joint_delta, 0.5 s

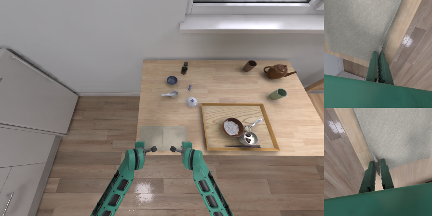R joints -25 -52 35 109 145 98 86, 265 -135 0, 20 0 -98, 98 -1 20, 15. L joints -28 -56 45 101 145 96 89, 266 119 0, 20 0 -98, -98 1 -20, 5. Torso joints 426. Base. Head 0 69. Camera 256 0 743, 36 0 -93, 0 -100 0

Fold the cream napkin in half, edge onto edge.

R491471516539482536491509 L492482502545482539488519 T499
